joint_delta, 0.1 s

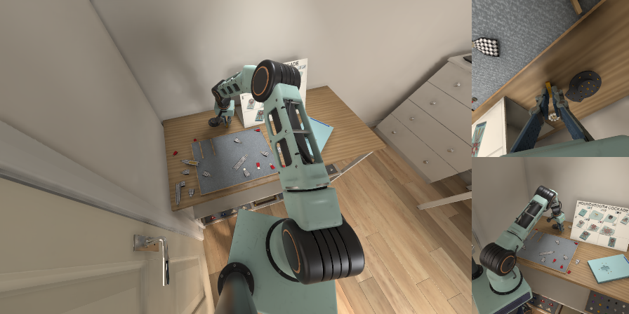R joints -21 67 23 67 -43 41 -128, 626 346 26, 26 3 -97, -11 99 0, 9. Torso joints 430. Base. Camera -14 150 730, 50 11 -86, 22 -98 0

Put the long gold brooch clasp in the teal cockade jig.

R501497501502501502499491 B500500500
